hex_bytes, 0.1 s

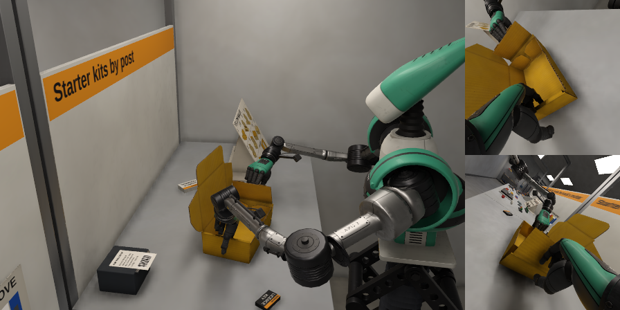R 91 715 1371, -27 88 -38, -41 -47 -78, 12, tips 15 27 124, 16 66 125, 6 43 74, -10 40 66, -21 39 60. L -15 752 1093, -19 98 -9, -24 -13 -96, 32, tips 15 -14 124, 15 -79 126, 7 -43 74, -10 -40 66, -22 -39 60. Base. Camera 809, 0 38 92, 100 0 0

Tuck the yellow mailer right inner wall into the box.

81387F8647EC80A7D2DA5800800800800800800800800800800800800800800800800800800800800800A81800800800800800800800800800800800800800800800800800800
